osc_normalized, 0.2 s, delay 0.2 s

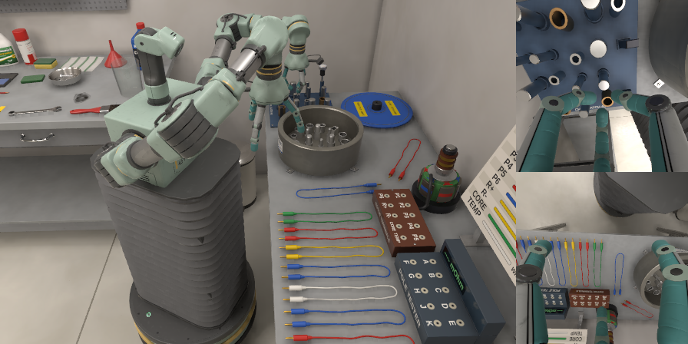R 383 -8 1163, 0 0 -100, 0 100 0, 142, tips 0 -82 147, 71 41 147, -71 41 147. L 222 573 980, 0 0 -100, 76 -66 0, 23, tips 0 23 144, 15 -9 143, -15 -9 143. Base. Camera 754 -776 1707, -37 69 -63, 89 45 -2

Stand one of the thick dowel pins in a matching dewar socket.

[0.000, 0.000, 0.000, 0.000, 0.000, 0.000, -1.00, 0.000, 0.000, 0.000, 0.000, 0.000, 0.000, 0.000, 0.000, 0.000, 0.000, -0.002, 0.005, 0.000, 0.000, 0.000, 0.40, 0.000, 0.000, 0.000, 0.000, 0.000, 0.000, 0.000, 0.000, 0.000, 0.000, 0.000, 0.000]
